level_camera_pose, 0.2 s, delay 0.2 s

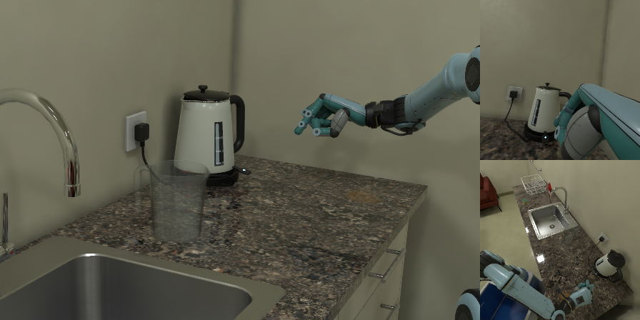R 175 444 1865, -76 65 -6, -56 -60 57, 0, tips 25 53 101, 20 62 150, 7 52 91, -12 48 79, -26 46 71. Camera 593, 1 27 96, 100 -5 0
R544611716424565494444440557000t500500500i500500500m500500500r500500500l500500500

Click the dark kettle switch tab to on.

R544611716424565494444440557113t493437547i504560500m498570558r497571566l492571555
